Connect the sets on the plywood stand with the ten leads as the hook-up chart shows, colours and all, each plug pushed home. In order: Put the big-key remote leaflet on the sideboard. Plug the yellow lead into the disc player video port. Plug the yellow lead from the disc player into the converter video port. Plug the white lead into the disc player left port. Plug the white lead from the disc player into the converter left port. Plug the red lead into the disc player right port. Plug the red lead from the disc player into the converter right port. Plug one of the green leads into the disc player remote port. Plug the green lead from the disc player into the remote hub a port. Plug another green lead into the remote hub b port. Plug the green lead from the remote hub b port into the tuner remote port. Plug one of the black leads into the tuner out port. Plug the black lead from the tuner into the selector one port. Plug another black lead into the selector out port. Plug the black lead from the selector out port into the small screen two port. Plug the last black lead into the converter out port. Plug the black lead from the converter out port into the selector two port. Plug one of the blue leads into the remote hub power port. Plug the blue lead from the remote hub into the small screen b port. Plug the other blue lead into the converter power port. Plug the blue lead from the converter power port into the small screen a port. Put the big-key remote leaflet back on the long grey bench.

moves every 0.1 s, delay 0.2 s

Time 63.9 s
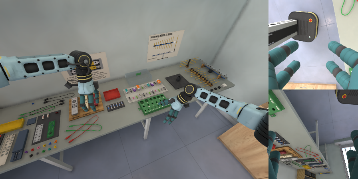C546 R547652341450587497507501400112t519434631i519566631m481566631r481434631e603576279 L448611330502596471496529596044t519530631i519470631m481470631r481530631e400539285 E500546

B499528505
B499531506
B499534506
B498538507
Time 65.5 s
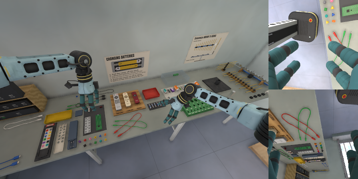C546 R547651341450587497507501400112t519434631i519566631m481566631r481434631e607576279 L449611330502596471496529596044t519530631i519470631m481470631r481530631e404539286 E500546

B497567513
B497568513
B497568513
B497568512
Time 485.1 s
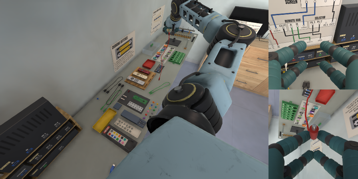C549 R555573442510575566401501514008t518489631i519513631m481506630r481494630e573541332 L384605189433531568572503570020t519518631i519482631m481482631r481519631e457529119 E446549

hold
hold
hold
hold
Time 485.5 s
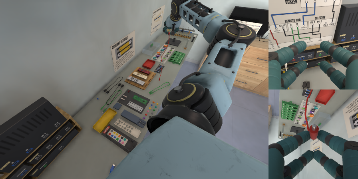C549 R555573442510575566401501514008t518489631i519513631m481506630r481494630e573541332 L384605189433531568572503570020t519518631i519482631m481482631r481519631e457529119 E446549

hold
hold
hold
hold
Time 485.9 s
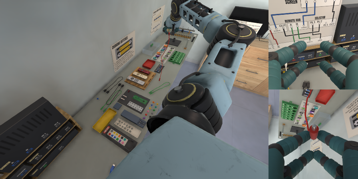C549 R555573442510575566401501514008t518489631i519513631m481506630r481494630e573541332 L384605189433531568572503570020t519518631i519482631m481482631r481519631e457529119 E446549

hold
hold
hold
hold
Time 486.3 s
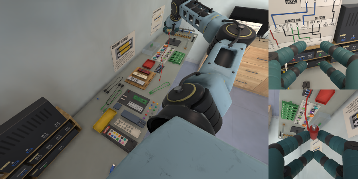C549 R555573442510575566401501514008t518489631i519513631m481506630r481494630e573541332 L384605189433531568572503570020t519518631i519482631m481482631r481519631e457529119 E446549

hold
hold
hold
hold
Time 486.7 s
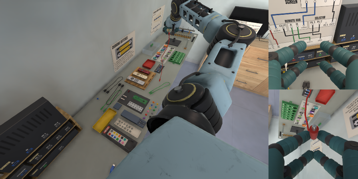C549 R555573442510575566401501514008t518489631i519513631m481506630r481494630e573541332 L384605189433531568572503570020t519518631i519482631m481482631r481519631e457529119 E446549

hold
hold
hold
hold
hold
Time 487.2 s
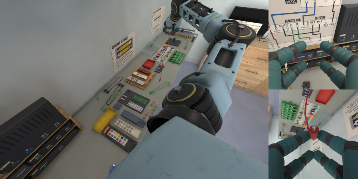C549 R555573442510575566401501514008t518489631i519513631m481506630r481494630e573541332 L384605189433531568572503570020t519518631i519482631m481482631r481519631e457529119 E446549

hold
hold
hold
hold
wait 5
